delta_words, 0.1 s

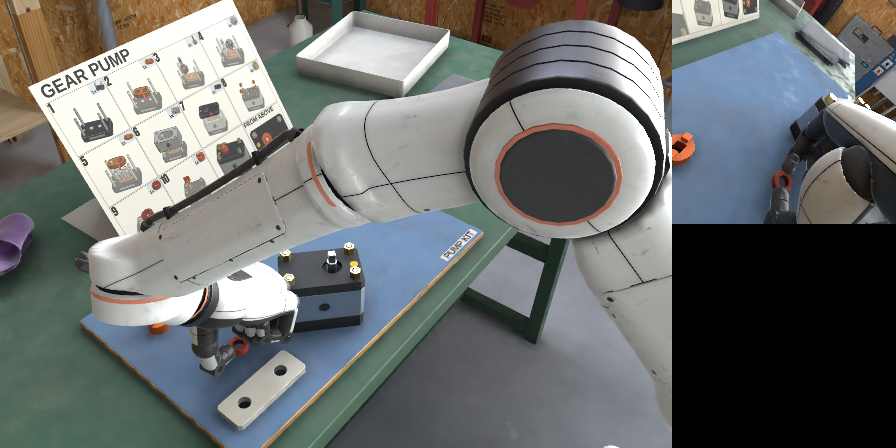R -129 690 559, 0 100 0, 58 0 82, 9, tips 25 44 154, 25 85 156, 9 62 91, -14 58 81, -31 59 74. Base. Camera 708, 0 64 77, 100 0 0

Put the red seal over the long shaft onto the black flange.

R up 31 away 1 close 9t500505498i501495498m500501499r499501499l500500499 B500500500
